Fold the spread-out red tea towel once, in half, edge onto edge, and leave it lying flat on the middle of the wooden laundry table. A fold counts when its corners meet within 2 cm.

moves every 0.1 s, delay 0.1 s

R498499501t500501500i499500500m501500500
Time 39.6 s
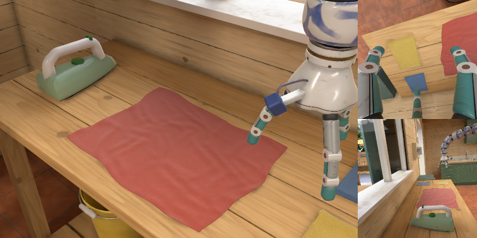C534 R543586357500600500494500600142t500418647i571541647m429541647e486488335

R494500504t500512500i490494500m510494500
R485503507
R473507512t500510499i491495499m509495499
R462511516t500507499i491495499m509495499
R455518519t500506500i490495500m510495500
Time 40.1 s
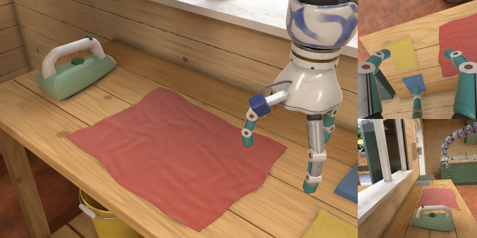C534 R538588359500600500494500600121t500431647i559534647m441534647e484486336

R452525520500501500500t500505500i490494500m510494500
R454533519t500506500i489494500m511494500
R457539518t500507500i490494500m510494500
R461544516t500508500i490494500m510494500
R468545514t500509500i490494500m510494500
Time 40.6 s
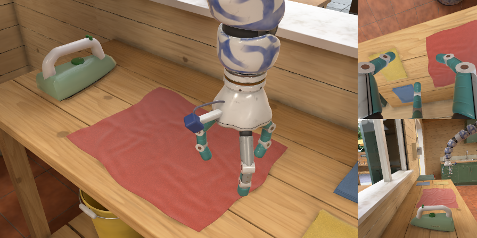C534 R518602368500600500495500600090t500442646i543525647m457525647e473488342

R474543512t500509500i490494500m510494500e497523519
R479541509t500509500i490494500m510494500e500520519
R484535507t500511500i496497500m504497500
R486530506t500512500i496497500m504497500
R488525504t500512500
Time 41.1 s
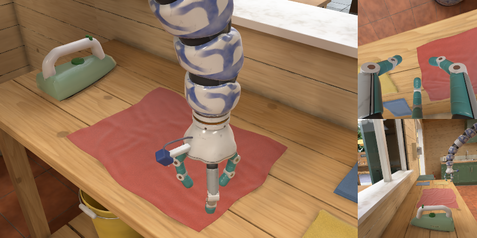C534 R508621372500600500495500600061t500457647i531518647m469518647e471498350

R490520504t500503499i492496498m508496498
R494513503t500512496i480489493m520489493
Rt500506499i493497498m507497498
Rt500514497i489494496m511494496
Rt500496503i511507504m489507504
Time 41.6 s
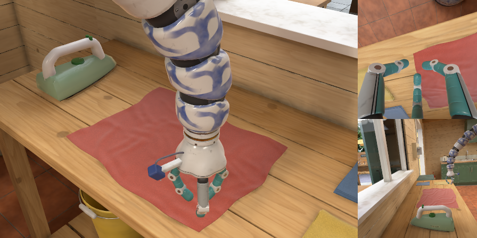C534 R505629373500600500495500600030t500472644i518510643m482510643e471504352

R499499501
Rt500492502
hold
hold
R498498502i501500500m499500500
hold
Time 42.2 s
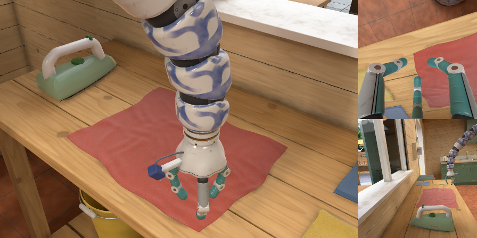C534 R505629373500600500495500600049t500467646i528517647m472517647e471504352

hold
hold
R499507502
R499516502
R498525503
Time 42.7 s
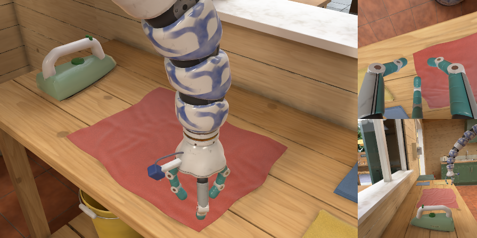C534 R505630374500600500494500600050t500467646i528516647m472516647e471504352

R499528501
R498527501
R498523501
R499517501
R499512501
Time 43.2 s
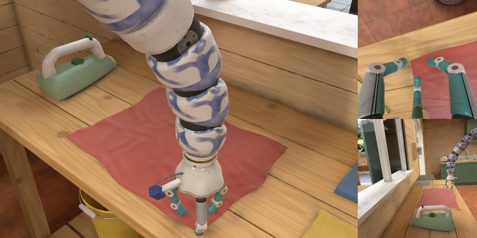C534 R505642374500600500495500600050t500467646i528516647m472516647e473515353

hold
R498503501
hold
hold
R498500502t500504500i496498500m504498500
R498500504
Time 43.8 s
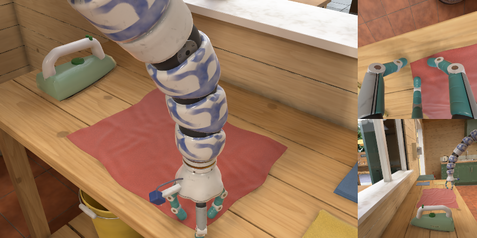C534 R505644374500600500495500600050t500467646i528516646m471516646e473518353

R498500505t500504500i496498500m504498500
R499500505t500504500i496498500m504498500
R499500505t500504500i496498500m504498500
R498500505t500504500i496498500m504498500
R498500504t500504500i496498500m504498500
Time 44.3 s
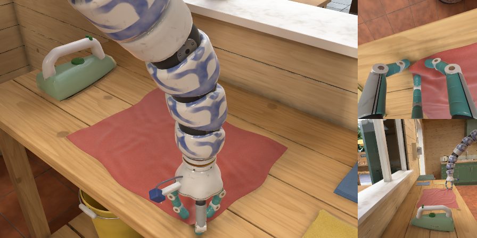C534 R505644375500600500495500600037t500474646i523513646m477513646e473519354

R498500504t500504500i497498500m504498500
R499500504t500504500i497498500
R498500505t500504500i497498500m503498500
R498500505t500504500i497498500m503498500
R498499504t500504501i497499501m503499501
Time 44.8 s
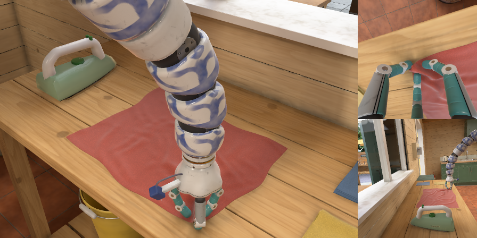C534 R505644377500600500495500600025t500480646i518510646m482510646e473519355

R499499504t500504501i497499501m503499501
R499500504t500505500i496499500m504499500
R499500505t500506499i495498500m505498500
R498500505t500506499i496498500m504498500
R498500505t500505500i496498500m504498500
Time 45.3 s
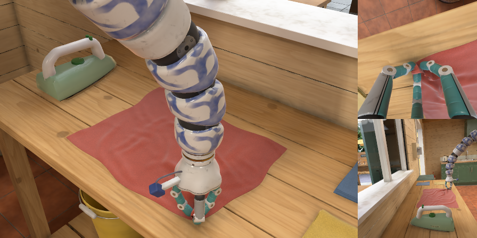C534 R504644379500600500495500600012t500487647i512507646m488507646e473519356

R498500504t500504500i496498500m504498500
R499500503t500504500i496498500m504498500
R499499503t500505500i496498500m504498500
R496494505t500506500i495497500m505498500
R492488508t500501499i494497499m506497499
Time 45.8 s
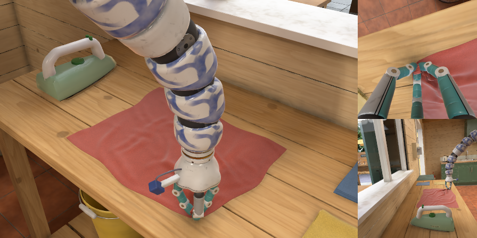C534 R504644380500600500494500600003t500491648i509505647m491505647e472519357

R487482512t500501498i495497499m507496499
R485479513t500511495i490494494m510494494
R486480514t500523488i476487482m523487482
R488482512t500532479i465481468m534481468
R488487511t500533476i463478464m537479464
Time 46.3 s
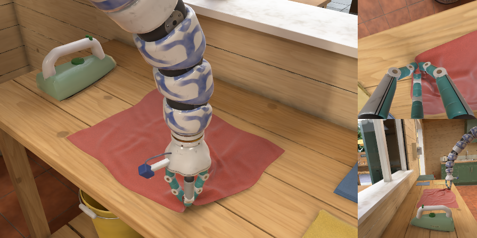C534 R499637385501600500495500600002t500493648i508505648m492505649e469511362

R490490509
hold
R497496503
hold
hold
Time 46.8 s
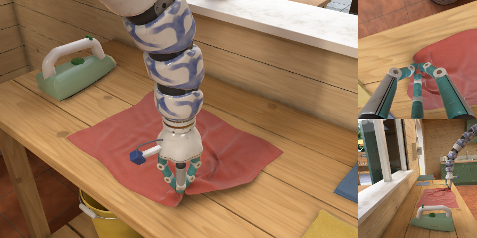C534 R496633388500600500495500600000t500494648i507505648m492505648e466508364

hold
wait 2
R493494507499495501500
R486488513499489503500
R478481520499484505500e492487515
R474478524498481506500e489484519
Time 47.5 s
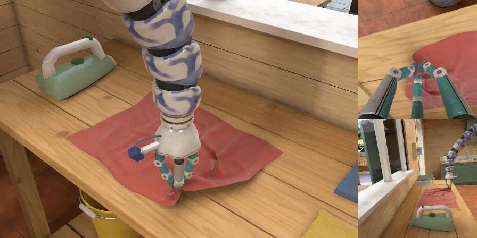C534 R494631390499600499489501599000t500494648i507505648m492505648e465507365

R472476528498479506500e489481528
R470476530498479506500e487485526
R469478530498479507500e487486526
R470480530498479507500e488487528
R470484528498478507500e489489530
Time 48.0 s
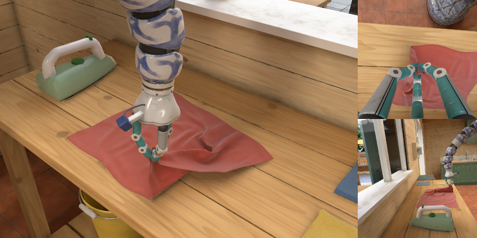C534 R482621401491599495459501591000t500494647i507505648m492505648e459499375

R471488527499478506500t500531477e489491530
R474492524500478504500e488494529
R477495521500478503500e487494528
R479497519501478502500e486495527
R480499519502478502500e486495525
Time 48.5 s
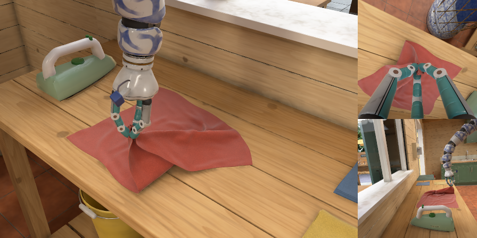C534 R470616412486599490431498572000t500494647i506506648m492504648e453494388

R479500519502478502500e486498523
R479502518501478501500e484500521
R479504517501478501500e485503520
R480505517502478501500e486504518
R481506517502478502500e489506516
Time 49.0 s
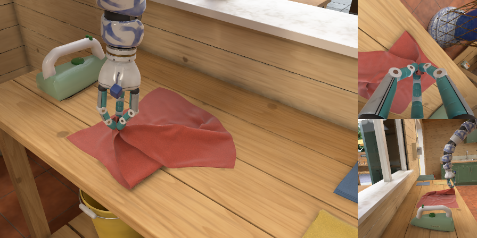C534 R461617421488598488410494544000t500494647i506506648m492503648e446493399

R481508517502478502500
R480510517501479502500
R479513518501481501500
R474521523501488500500
R469529527
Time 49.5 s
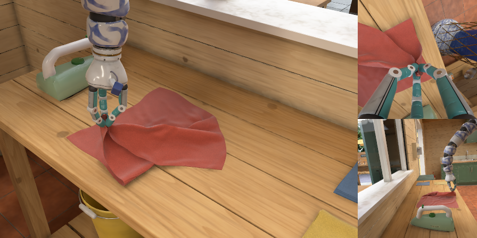C534 R453621428489598486401491512000t500494647i505507648m491503648e440498405

R470533527
R474533523
R478530518500500499500
R483525515
R486520512
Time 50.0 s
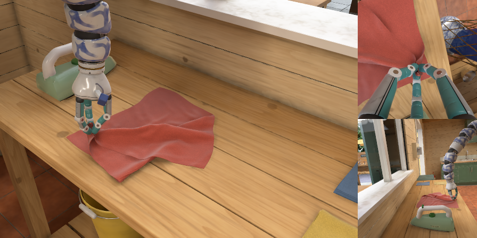C534 R441635439490598485401491507000t500494647i505507648m491503648e435510415

R489515509t500530478i467477466m537481466
R494508505t500519486i477483478m527486477
R495503502t500497496i499496493m505499493
R496500500t500481499i516506498m488509498
Rt500478501i519508500m485512500
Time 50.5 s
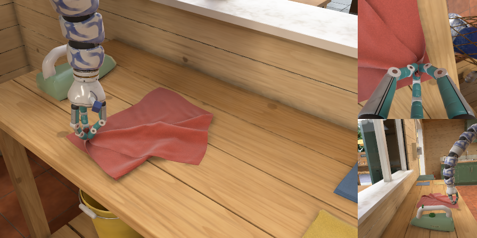C534 R437642443491598485401492507001t500493646i506506646m491503647e432516419

R497499500t500481502i518509503m483512502
R497499500t500493500i508504501m492505501
R497499500t500499500m498501500
R496499500t500502500i499499500
R492499501
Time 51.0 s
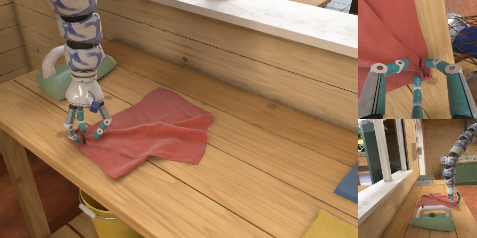C534 R436642443491599486401492507041t500471646i524514646m476514646e432516419

R487499501
R483499501
R480500501
R479500502
R478500502
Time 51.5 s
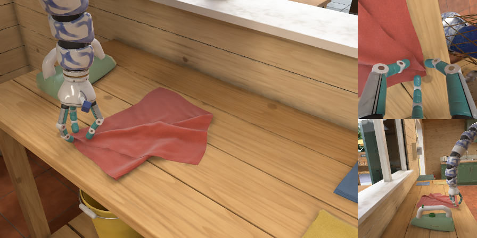C534 R431642444491599486401492507039t500473646i523513646m476514646e428515420

R478500501
R478500500
R478500500
R478500500
R478501500
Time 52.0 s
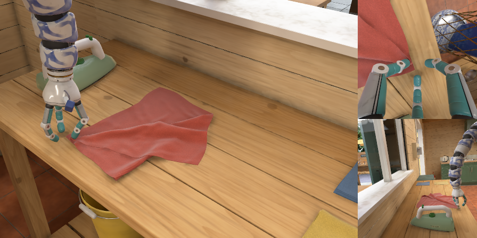C534 R421642445491599486401492507038t500473646i523513646m476514646e421515422

R479499501
R486488501e487487506
R496476500e490475504
R509470498500503499500e494468506
R520470496500506498500e499467506
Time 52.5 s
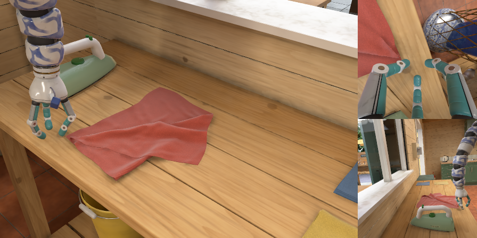C534 R414638445491599486401492507038t500473646i523513646m476514646e415510423

R526473495501509498500t500494500i505503500m495502500e503470507
R537474492501511498500e513472500
R547474490501512497500m496502500
R555475489501513496500
R557477487501514496500i501501500
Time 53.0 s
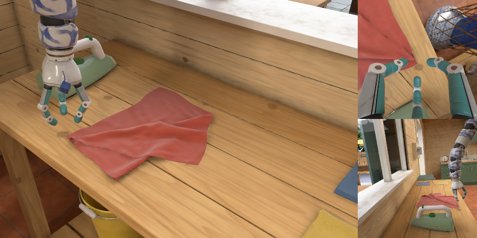C534 R428626442492599489402494521049t500468647i527516647m472516646e418497423

R556479487501515496500
R557479487501516496500
R556479488501517497500e540487476
R555480488501519497500e541493468
R556480488502521497500e542496464
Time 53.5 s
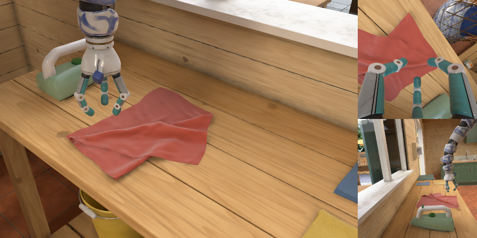C534 R454616436495600492410499543050t500467647i528517647m471516646e434489416

R555480490503522497500e539495466
R553481488503522497500e538498467
R552481490503521497500e536500467
R548483490502520498500e533501470
R544485490502518498500e529503472
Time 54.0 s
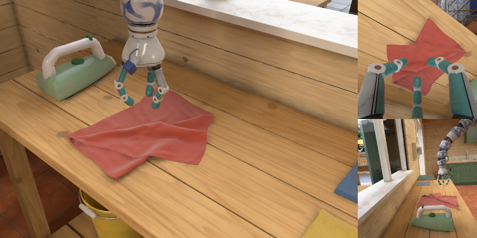C534 R479608431498600497429501570050t500467647i528517647m471516646e451487401

R538486492502516498500e524504476
R532488493502513498500e520504481
R525490495502510499500e516505483
R518493496501508499500e511508484
R510497498
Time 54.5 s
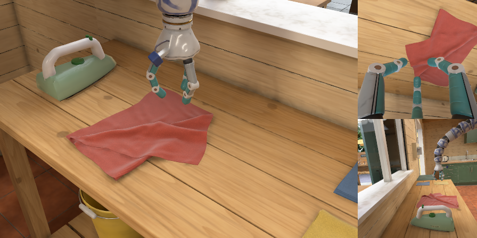C534 R496602427499600499448500585050t500467647i528517647m471516646e462488390

R504497500
hold
hold
hold
R499500500
R499504500e501506499
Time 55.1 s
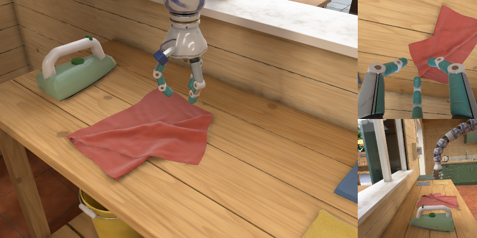C534 R499601427500600500451500587050t500467647i528517647m471516646e463490388

R499510501e501512499
R498518501e501520500
R499524500e501525500
R498528500e501529501
R499528500e501528500
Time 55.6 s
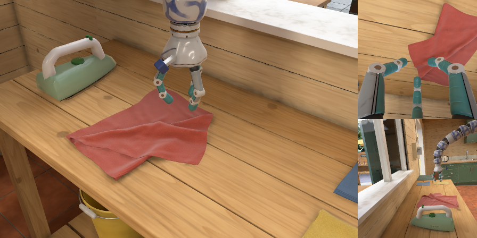C534 R499607427500600500451500587050t500467647i528517647m471516646e463496388

R498524501e500525500
R499522500e501523500
R499520500e501522500
R499520500e500521499
R499523501e500525500
